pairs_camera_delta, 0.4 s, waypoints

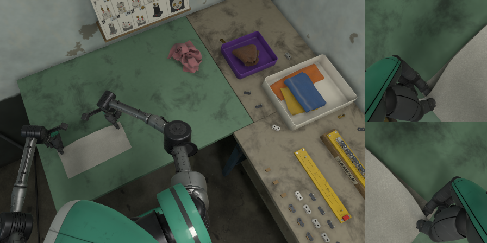R -300 20 1291, 29 72 63, -49 -46 74, 0, tips 15 39 125, 16 55 125, 6 44 74, -10 40 64, -22 40 58. L -529 126 1244, 16 77 61, 27 56 -78, 0, tips 15 -38 124, 16 -55 125, 6 -45 72, -10 -40 64, -21 -39 56. Base. Camera 2042, 0 -39 -92

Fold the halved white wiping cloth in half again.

R: position x=-4 y=-7 z=+0 rotation rx=-0.1 ry=+0.0 rz=+0.0 grip=+10 thumb thumb_x=+1 thumb_y=-11 thumb_z=-1 index index_x=-1 index_y=+10 index_z=+0 middle middle_x=+0 middle_y=+0 middle_z=+0 ring ring_x=+0 ring_y=+0 ring_z=+2 little little_x=+0 little_y=-1 little_z=+2 | L: position x=-4 y=-7 z=+2 rotation rx=-0.1 ry=+0.1 rz=+0.0 grip=+10 thumb thumb_x=+1 thumb_y=+11 thumb_z=+0 index index_x=-1 index_y=-11 index_z=+0 middle middle_x=+0 middle_y=+1 middle_z=+1 ring ring_x=+0 ring_y=+0 ring_z=+2 little little_x=+0 little_y=+0 little_z=+2 | base forward=+0 left=+0 turn_left=+0.0
